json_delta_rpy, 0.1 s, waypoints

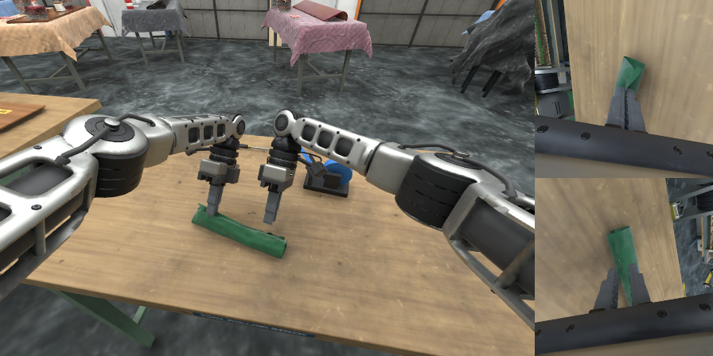R 442 12 907, -55 19 -81, -77 26 58, 16. L 472 155 889, -60 19 -78, 74 -25 -63, 2. Base. Camera 123 4 1323, 73 3 -68, 5 -100 0

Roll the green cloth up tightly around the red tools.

{"right": {"position": {"x": 5.2, "y": -4.8, "z": 15.0}, "rotation": {"roll": -3.1, "pitch": -8.9, "yaw": 0.3}, "grip": 0.19}, "left": {"position": {"x": 0.5, "y": 0.5, "z": -0.4}, "grip": 0.00}}
